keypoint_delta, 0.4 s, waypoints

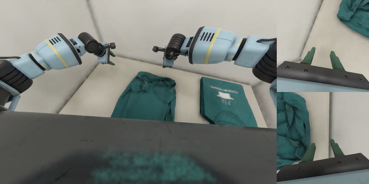R 176 421 501, 4 87 50, 6 -50 86, 50. L -174 421 527, 29 83 47, -5 50 -86, 50. Base. Camera 1372, 0 85 53, 100 0 0

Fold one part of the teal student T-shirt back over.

R477511477485507470495514488 L500500500 B500500500
